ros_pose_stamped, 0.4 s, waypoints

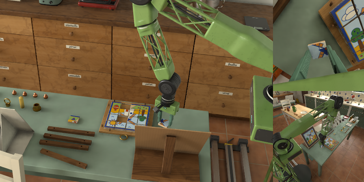R 544 -76 45, 0 0 -100, 96 -29 0, 49. Base. Camera 410 1330 1262, 16 -79 -59, -97 -24 5
pose: {position: {x: 0.5443, y: -0.0761, z: 0.0450}, orientation: {x: 0.803, y: 0.596, z: 0.001, w: 0.001}}
gripper: {position: 0.0490}
base: {forward: 0.0000, left: 0.0000, turn_left: 0.000}

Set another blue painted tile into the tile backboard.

pose: {position: {x: 0.5745, y: -0.0747, z: 0.0478}, orientation: {x: 0.899, y: 0.438, z: 0.001, w: 0.000}}
gripper: {position: 0.0433}
base: {forward: 0.0000, left: 0.0001, turn_left: 0.000}
